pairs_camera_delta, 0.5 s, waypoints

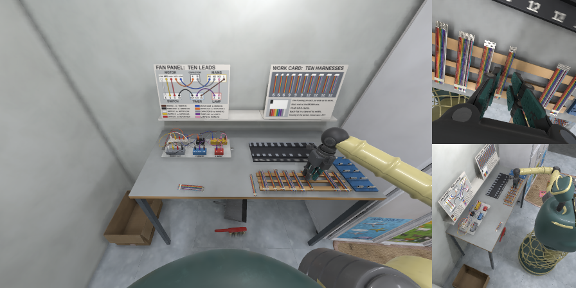R 472 153 722, 0 76 64, 100 0 0, 24. Base. Head -18 40. Camera 638, 0 -77 -64

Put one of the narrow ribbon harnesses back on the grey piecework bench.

position x=-1 y=+21 z=+18 rotation rx=+0.1 ry=+0.0 rz=+0.1 | base forward=+0 left=+0 turn_left=+0.0
